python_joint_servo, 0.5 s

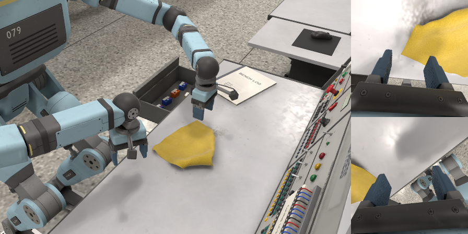R joints 74 29 -86 96 -104 88 -77, 588 -116 254, 0 0 -100, -60 -80 0, 77. L joints 64 34 -71 85 69 -92 46, 660 228 227, 0 0 -100, -2 -100 0, 60. Torso joints 263. Camera 1088 -754 1021, -38 69 -61, 86 50 3
right.servo_j([1.293, 0.514, -1.499, 1.680, -1.818, 1.535, -1.340])
right.gripper.move(0.077)
left.servo_j([1.115, 0.600, -1.239, 1.486, 1.196, -1.601, 0.799])
left.gripper.move(0.060)
torso.move(0.263)

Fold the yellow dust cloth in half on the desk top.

right.servo_j([1.266, 0.401, -1.475, 1.605, -1.848, 1.551, -0.799])
right.gripper.move(0.066)
left.servo_j([1.154, 0.622, -1.308, 1.511, 1.238, -1.570, 0.187])
